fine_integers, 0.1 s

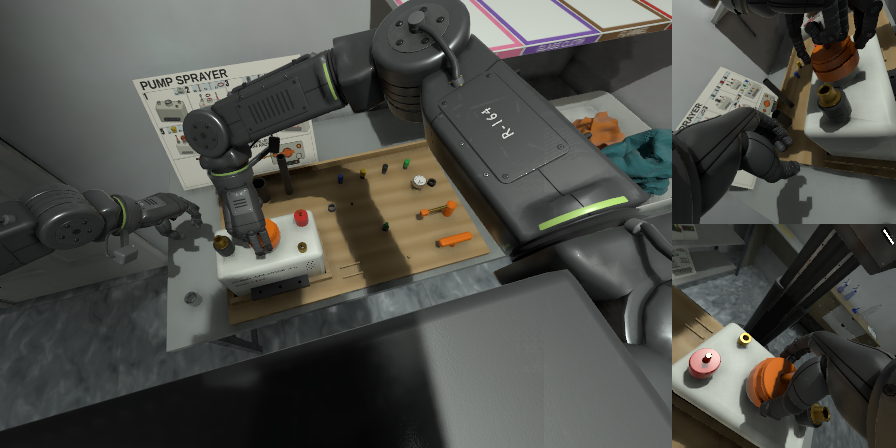R 388 60 211, 9 0 -100, -100 -1 -9, 60, tips 13 3 105, 20 75 105, 6 75 105, -8 33 55, -18 33 50. L 444 209 191, 0 0 -100, -65 76 0, 21, tips 12 -23 105, 20 -56 105, 5 -56 105, -8 -34 55, -18 -33 50. Base. Head -15 61. Camera 117 -15 683, 46 -13 -88, -26 -97 0
38814,5998,21115,-21834,21628,-949,6020,1290,254,10474,1986,7531,10532,551,7536,10541,-816,3341,5531,-1827,3264,5016,44351,20879,19071,10816,-29488,13,2063,1246,-2273,10482,1981,-5598,10518,516,-5595,10528,-830,-3377,5544,-1790,-3286,4995,0,0,0,-2642,10682

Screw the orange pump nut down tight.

38844,6103,21126,-20606,22866,-1009,5235,1290,654,10474,1986,7031,10532,551,7036,10542,-819,3352,5452,-1792,3274,4947,44360,20849,19074,10817,-29490,-1,2103,1252,-2261,10484,1976,-5581,10514,514,-5630,10529,-831,-3376,5555,-1774,-3294,4994,3,1,1,-2638,10673
